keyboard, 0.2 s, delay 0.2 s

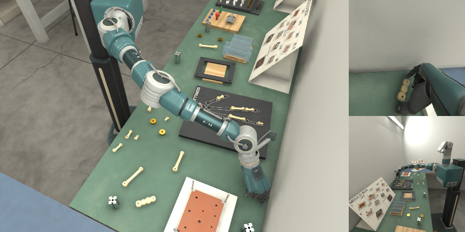R 272 859 317, -1 100 1, 44 1 -90, 52, tips 15 1 125, 15 92 126, 6 44 75, -10 40 66, -21 39 60. Base. Camera 877, -1 80 60, 100 1 0

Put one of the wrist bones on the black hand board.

> x9 thumb 0 7 0 index 0 -5 0
